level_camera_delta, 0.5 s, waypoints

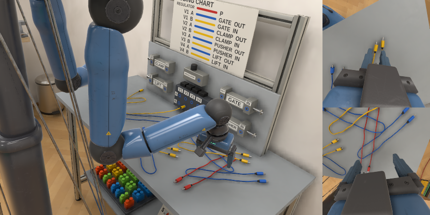R 226 572 734, 17 94 30, 86 0 -50, 94. L -285 637 1299, -32 95 -1, -7 -1 100, 25. Base. Camera 702, 4 48 88, 100 -8 0

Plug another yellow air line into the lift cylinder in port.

R500500500 L496550497498500503500 B500500500
